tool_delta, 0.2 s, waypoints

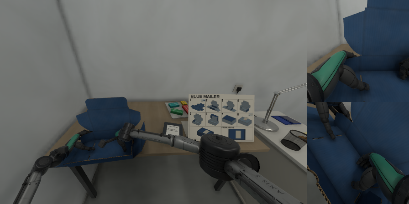R -177 523 395, 0 100 0, -55 0 84, 60, tips 12 10 124, 21 84 125, 4 86 125, -13 86 122, -27 89 109. L -361 507 417, 53 66 53, 39 37 -84, 88, tips 20 7 124, 21 -96 126, 4 -96 125, -12 -97 122, -28 -96 106. Base. Camera 1290, 1 50 87, 100 -1 0

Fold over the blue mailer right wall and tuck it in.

R503492484499501502506t504496501i500503500m500502501r500502500l500501500 L491505513501499501489t495488502i500502500m500503500r500505500l500503502 B500500500
